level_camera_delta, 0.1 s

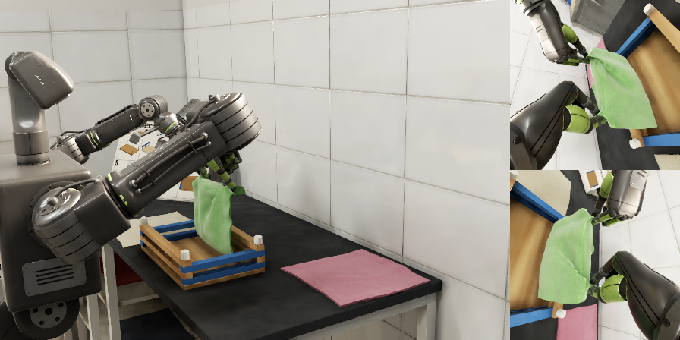R -72 338 1394, 42 91 -1, 1 1 100, 0, tips 11 39 125, 16 54 126, 6 45 63, -10 43 56, -22 42 51. L -151 339 1537, 33 89 33, -70 0 71, 0, tips 15 -38 125, 17 -53 126, 6 -45 63, -10 -43 56, -22 -42 51. Base. Camera 549, -1 21 98, 100 3 0

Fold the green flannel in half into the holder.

R493508494499500500501t506527489i505474489m500500501r500500500l500500500 L490507498500500500500t503474489i504526488m500500501r500500500l501501501
